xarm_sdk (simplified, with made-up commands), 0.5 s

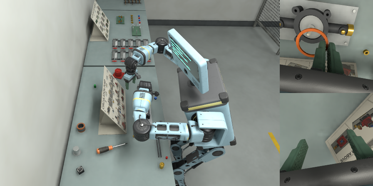R 497 -267 123, 0 0 -100, 51 86 0, 76. L 390 -40 117, 0 1 -100, -1 100 1, 6. Base. Camera 402 962 1260, 1 -71 -70, -100 -6 4
right.set_servo_cartesian([496.6, -266.9, 122.5, -179.9, -0.1, 149.6])
right.set_gripper_position(585)
left.set_servo_cartesian([389.6, -39.5, 117.2, 179.5, -0.2, -179.7])
left.set_gripper_position(44)
base.move(0.0, 0.0, 0.0)

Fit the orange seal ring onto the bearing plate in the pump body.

right.set_servo_cartesian([496.7, -266.6, 122.4, -179.9, -0.1, 149.6])
left.set_servo_cartesian([382.8, -52.2, 108.8, 179.8, -0.2, -179.7])
left.set_gripper_position(52)
base.move(-0.1, 0.1, 0.0)
